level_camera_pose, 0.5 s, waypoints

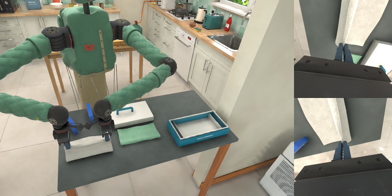R -365 786 603, 0 100 -1, 29 -1 -96, 4. L -178 786 661, 0 100 0, -30 0 96, 5. Base. Camera 876, 3 61 79, 100 -4 0
R409696401500600499529499404004 L455696415500600500470500596005 B500500500

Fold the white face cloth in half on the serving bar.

R403708417499600500529500404002 L450708431500600501470499596004
